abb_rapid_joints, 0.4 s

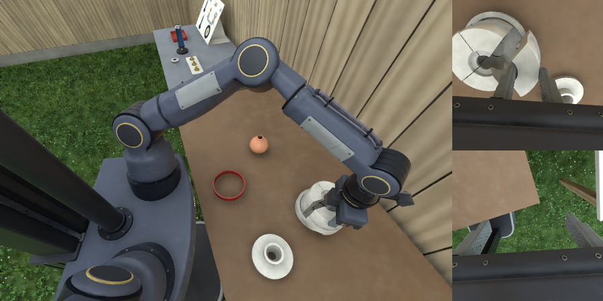R joints 19 8 -6 98 -19 66 -19, 375 -424 255, 0 0 -100, 0 -100 0, 110. L joints -13 65 27 62 -44 73 26, 561 -36 139, 0 0 -100, -37 -93 0, 34. Torso joints 585. Base. Camera 265 -208 681, 4 61 -79, 100 -8 -2
T_ROB_R: MoveAbsJ [19.3,7.7,-6.4,98.5,-18.8,66.2,-19.1], vmax, fine, tool0;
T_ROB_R: g_MoveTo 110.0;
T_ROB_L: MoveAbsJ [-13.1,64.9,27.1,62.4,-44.5,73.0,26.2], vmax, fine, tool0;
T_ROB_L: g_MoveTo 34.1;
Set_torso [585.0];
Set_base [0.0,0.0,0.0];

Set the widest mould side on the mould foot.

T_ROB_L: MoveAbsJ [-11.7,64.5,26.7,62.7,-44.5,72.5,24.9], vmax, fine, tool0;
T_ROB_L: g_MoveTo 28.1;
Set_base [0.2,0.0,0.0];
